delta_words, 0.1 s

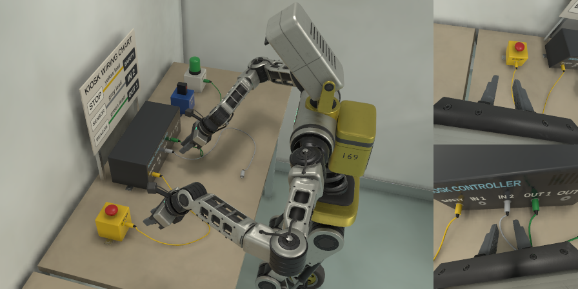R -115 1188 1341, -64 77 6, 9 -1 100, 31. L -179 1054 884, -60 75 29, 43 0 90, 30. Base. Camera 1268, 1 66 75, 100 -1 0

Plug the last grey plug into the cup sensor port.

R right 37 up 5 near 7 ccw 14 L right 0
